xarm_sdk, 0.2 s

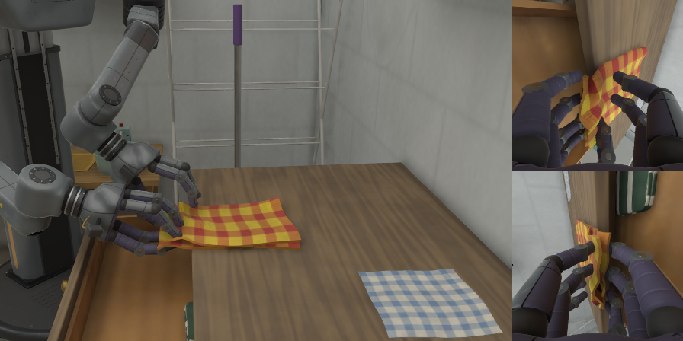R 757 -215 793, 71 61 -36, -27 -23 -93, 1, tips 22 -10 177, 22 11 177, -22 7 176, -22 -13 177. L 699 -131 799, 58 42 -69, 56 41 72, 47, tips 22 34 176, 22 -33 176, -22 -34 176, -22 34 176. Camera 1467 -866 1314, -57 73 -38, 79 62 1
right.set_servo_cartesian([757.1, -215.5, 793.4, -111.1, 0.1, -49.2])
right.set_gripper_position(7)
right.move_thumb(22.1, -9.5, 177.0)
right.move_index(22.1, 10.9, 176.8)
right.move_middle(-22.1, 7.4, 176.4)
right.move_ring(-22.1, -12.7, 176.8)
left.set_servo_cartesian([699.3, -130.6, 799.3, 133.7, 0.0, 126.0])
left.set_gripper_position(266)
left.move_thumb(22.4, 33.8, 175.8)
left.move_index(22.1, -32.7, 175.5)
left.move_middle(-22.1, -34.1, 175.7)
left.move_ring(-22.1, 33.8, 175.8)

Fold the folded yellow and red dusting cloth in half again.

right.set_servo_cartesian([757.3, -215.6, 796.6, -111.0, 0.2, -49.2])
right.set_gripper_position(0)
right.move_thumb(22.1, 27.2, 153.2)
right.move_index(22.1, -39.6, 140.7)
right.move_middle(-22.1, -40.6, 140.4)
right.move_ring(-22.1, 37.1, 141.7)
left.set_servo_cartesian([698.3, -131.6, 800.4, 134.3, 0.1, 126.4])
left.set_gripper_position(255)
left.move_thumb(22.4, 32.0, 176.4)
left.move_index(22.1, -32.1, 176.1)
left.move_middle(-22.1, -32.4, 176.1)
left.move_ring(-22.1, 31.3, 175.8)
